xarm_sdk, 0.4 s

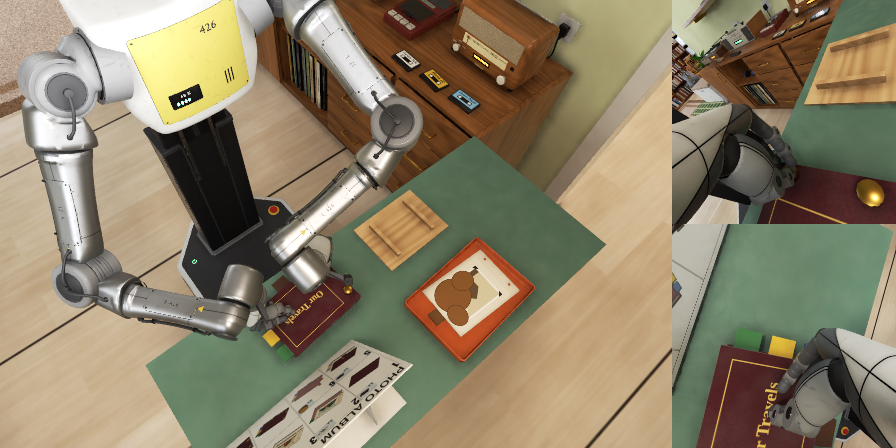R 519 -112 51, 22 67 -71, -22 -67 -71, 7, tips 16 32 134, 17 65 135, 7 47 80, -11 44 71. L 472 43 52, 3 1 -100, 72 -70 1, 0, tips 18 -48 131, 25 -62 134, 6 -53 132, -11 -47 60. Base. Camera 851 -241 1108, -38 32 -87, 63 78 1
right.set_servo_cartesian([519.4, -112.3, 51.3, -135.1, 0.2, -17.9])
right.set_gripper_position(61)
right.move_thumb(15.5, 32.1, 134.0)
right.move_index(17.2, 65.0, 134.5)
right.move_middle(7.4, 46.6, 80.3)
right.move_ring(-10.7, 43.8, 71.0)
left.set_servo_cartesian([472.2, 43.0, 51.6, 179.5, -1.6, 46.0])
left.set_gripper_position(0)
left.move_thumb(18.4, -47.7, 130.7)
left.move_index(25.1, -62.0, 134.1)
left.move_middle(5.9, -53.2, 132.2)
left.move_ring(-11.5, -46.6, 60.3)
base.move(0.0, 0.0, 0.0)

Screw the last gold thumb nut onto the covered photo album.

right.set_servo_cartesian([520.1, -112.0, 49.0, -135.0, 0.1, -17.9])
right.set_gripper_position(83)
right.move_thumb(15.8, 32.7, 133.9)
right.move_index(16.4, 70.5, 135.9)
right.move_middle(6.3, 46.9, 79.9)
right.move_ring(-10.7, 43.8, 70.8)
left.set_servo_cartesian([472.3, 42.8, 50.9, 179.6, -0.7, 46.0])
left.set_gripper_position(251)
left.move_thumb(14.4, -23.9, 133.8)
left.move_index(26.3, -78.5, 135.2)
left.move_middle(7.0, -74.8, 135.0)
left.move_ring(-10.5, -43.4, 68.6)
base.move(0.0, -0.2, 0.0)
